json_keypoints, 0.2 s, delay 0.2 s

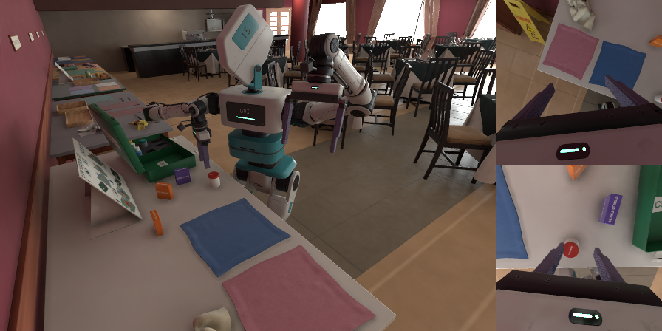R 307 -137 924, -1 0 -100, -60 -80 1, 74. L 486 400 1189, 31 0 -95, 0 -100 0, 128. Base. Camera 1168 597 1500, -76 -44 -48, -48 87 -3
{"right": {"points": [308.5, -137.1, 1043.5, 335.3, -99.4, 923.2, 278.4, -174.3, 923.9]}, "left": {"points": [449.4, 399.9, 1302.9, 486.3, 326.3, 1188.4, 486.0, 474.3, 1188.8]}, "base": [0.0, 0.0, 0.000]}

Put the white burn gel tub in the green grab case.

{"right": {"points": [298.9, -101.2, 1037.9, 326.5, -62.8, 917.9, 270.1, -138.2, 917.8]}, "left": {"points": [449.7, 400.0, 1302.6, 486.4, 326.3, 1188.1, 486.2, 474.3, 1188.5]}}
